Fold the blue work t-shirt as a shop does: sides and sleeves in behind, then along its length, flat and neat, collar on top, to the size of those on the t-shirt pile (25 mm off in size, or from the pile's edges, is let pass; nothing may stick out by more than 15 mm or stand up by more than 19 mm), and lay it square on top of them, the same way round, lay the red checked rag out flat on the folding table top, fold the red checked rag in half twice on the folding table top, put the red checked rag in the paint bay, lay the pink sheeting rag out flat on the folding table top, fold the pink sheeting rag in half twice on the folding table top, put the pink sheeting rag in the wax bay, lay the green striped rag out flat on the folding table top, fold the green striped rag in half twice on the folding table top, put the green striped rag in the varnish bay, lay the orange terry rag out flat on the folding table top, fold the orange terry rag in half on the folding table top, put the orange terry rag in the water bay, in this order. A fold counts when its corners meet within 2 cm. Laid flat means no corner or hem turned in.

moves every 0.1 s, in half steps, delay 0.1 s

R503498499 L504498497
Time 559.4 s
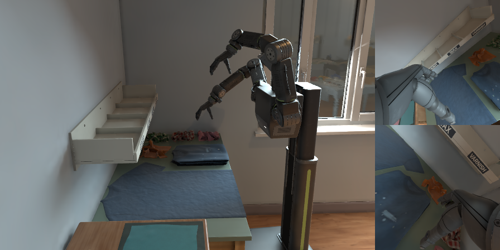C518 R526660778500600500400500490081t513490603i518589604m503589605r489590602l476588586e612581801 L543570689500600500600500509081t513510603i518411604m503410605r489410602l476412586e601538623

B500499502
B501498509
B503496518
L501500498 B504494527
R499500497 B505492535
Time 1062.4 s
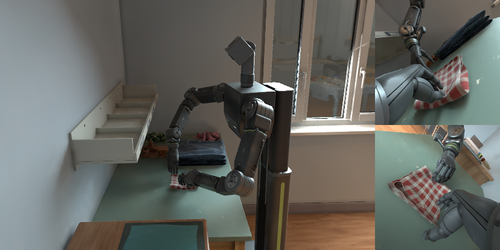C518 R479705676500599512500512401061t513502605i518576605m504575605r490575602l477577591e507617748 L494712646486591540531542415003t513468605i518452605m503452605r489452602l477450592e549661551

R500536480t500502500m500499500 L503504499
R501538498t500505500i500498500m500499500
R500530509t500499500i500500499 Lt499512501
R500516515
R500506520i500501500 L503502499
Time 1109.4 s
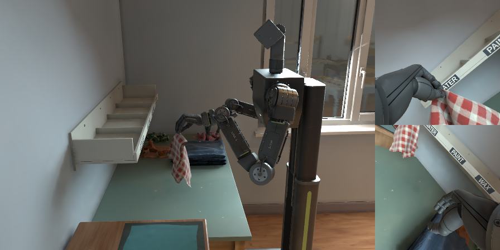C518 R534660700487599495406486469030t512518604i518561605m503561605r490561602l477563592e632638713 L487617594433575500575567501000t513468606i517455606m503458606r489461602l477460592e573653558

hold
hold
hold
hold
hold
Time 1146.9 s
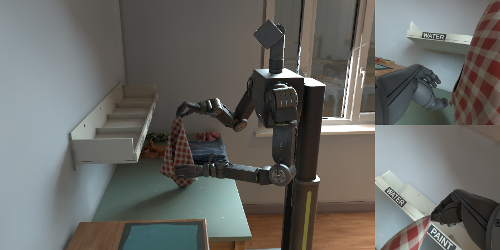C518 R487615640423558472446418480000t512536605i517542605m504538605r490538602l477540592e570646711 L486677617427541554568542560036t513485605i518437605m503436605r490436602l477434592e594657565

L483504517e466500502
L483502517
L485502517
L484502519
L485504522
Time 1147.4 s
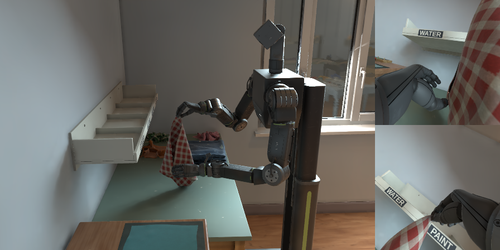C518 R487615640423558472446418480000t512536605i517542605m504538605r490538602l477540592e570646711 L483678620427541554568542560036t513485605i518437605m503436605r490436602l477434592e589657567

L485502522
L488504521
L485500517
L482500514
L480500510
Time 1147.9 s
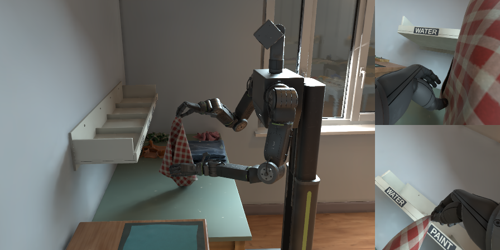C518 R487615640423558472446418480000t512536605i517542605m504538605r490538602l477540592e570646711 L479678624427541554568542560036t513485605i518437605m503436605r490436602l477434592e585657570

L478500505
L478500501
L477498498
L479498497
L482498496
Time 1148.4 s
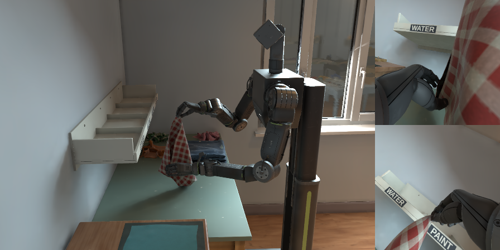C518 R487615640423558472446418480000t512536605i517542605m504538605r490538602l477540592e570646711 L474679625427541554568542560036t513485605i518437605m503436605r490436602l477434592e580656572

L486498496
L488498497
hold
hold
hold
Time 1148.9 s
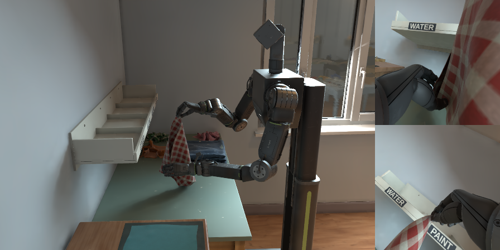C518 R487615640423558472446418480000t512536605i517542605m504538605r490538602l477540592e570646711 L471679625427541554568542560036t513485605i518437605m503436605r490436602l477434592e578656572

hold
hold
hold
hold
hold
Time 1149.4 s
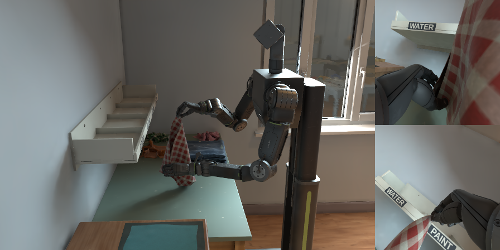C518 R487615640423558472446418480000t512536605i517542605m504538605r490538602l477540592e570646711 L471679625427541554568542560036t513485605i518437605m503436605r490436602l477434592e578656572

hold
hold
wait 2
L503500499t500494500i500505500m500505500r500505500l500506500
L504500500
L506500501l500506500
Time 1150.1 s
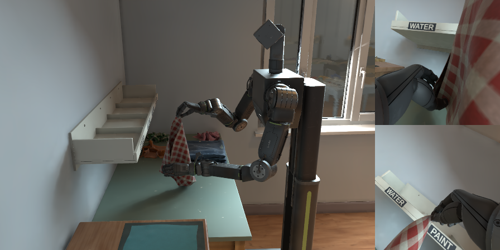C518 R487615640423558472446418480000t512536605i517542605m504538605r490538602l477540592e570646711 L471679625427541554568542560031t513482605i518439605m503438605r490439602l477437592e578656572

L507500499t500495500i500505500m500505500r500505500l500505500
L507500499t500496500m500505500r500505500l500505500
L506500501t500496500i500505500r500505500l500505500
L506500501t500496500i500505500m500505500r500505500l500505500
L506500501t500495500i500505500m500505500r500505500l500505500
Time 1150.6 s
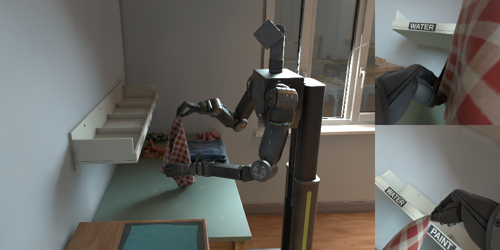C518 R487615640423558472446418480000t512536605i517542605m504538605r490538602l477540592e570646711 L472679625427541554568542560016t513475605i518447605m503446605r490447602l476446592e579656572

Lt500495500i500505500m500505500r500505500l501505500
Lt500495500i500505500m500505500r500505500l501505500
Lt500495500i500505500m500505500r500505500l500505500
Lt500495500i500505500m500505500r500505500l500505500
Lt500495500i500505500m500505500r500505500l500505500
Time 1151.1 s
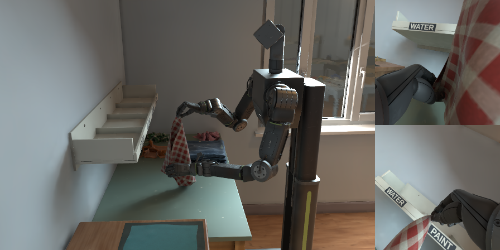C518 R487615640423558472446418480000t512536605i517542605m504538605r490538602l477540592e570646711 L473679625427541554568542560002t513468605i518454606m503454605r490454602l477454592e579656572

Lt500494500i500506500m500505500r500505500l500505500
Lt500493499i500507498m500506499r500505500l500505500
Lt500491499i500507498m500506500r500505500
Lt500490497i499505498m501503498
Lt501484496i499507498m501504498
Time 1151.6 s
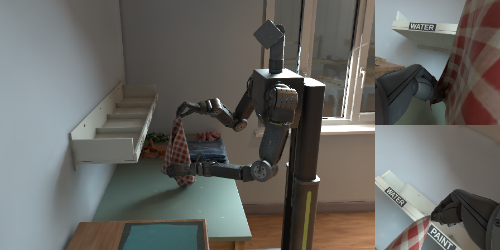C518 R487615640423558472446418480000t512536605i517542605m504538605r490538602l477540592e570646711 L473679625427541554568542560000t513470607i518457606m503458607r490461603l477460592e579656572

Lt501480494i499509496m501506497
hold
Li498510496
Lm500506497
hold
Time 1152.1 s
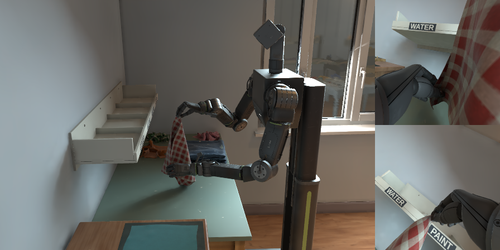C518 R487615640423558472446418480000t512536605i517542605m504538605r490538602l477540592e570646711 L473679625427541554568542560000t513468606i518456606m503457607r490462603l477460592e579656572

hold
hold
hold
hold
L503498499499500502500
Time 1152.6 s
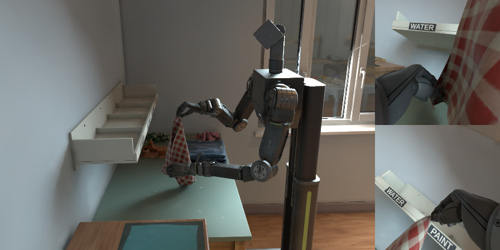C518 R487615640423558472446418480000t512536605i517542605m504538605r490538602l477540592e570646711 L473679625427541554568542560000t512468606i518456606m503457607r490462603l477460592e579656572

L504498495
L509498491496500503500
L513496482493502506500
L516492475490504507500
L521488465489506510500
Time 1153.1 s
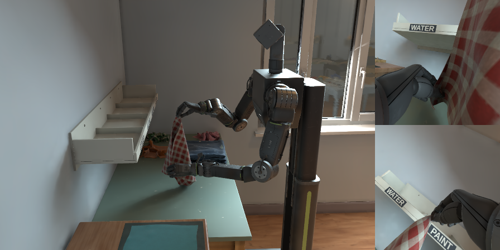C518 R487615640423558472446418480000t512536605i517542605m504538605r490538602l477540592e570646711 L474679623426541554567545559000t512468606i518456606m503457607r490462603l477460592e581656569

L523486460487508509500
L524486458486506511500
L522484457486506511500
L522484457485504513500
L520482457486504511500
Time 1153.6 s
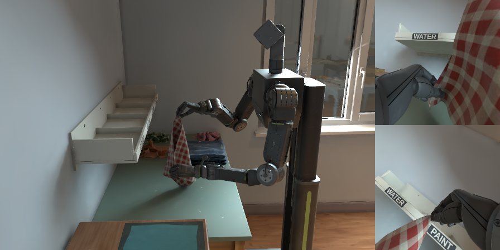C518 R487615640423558472446418480000t512536605i517542605m504538605r490538602l477540592e570646711 L479676614426541553566556550000t512468606i518456606m503457607r490462603l477460592e585656559

L520478457486504511500
L519476458486502511500
L518476462486502511500
L513476467487500509500
L510480474490500507500
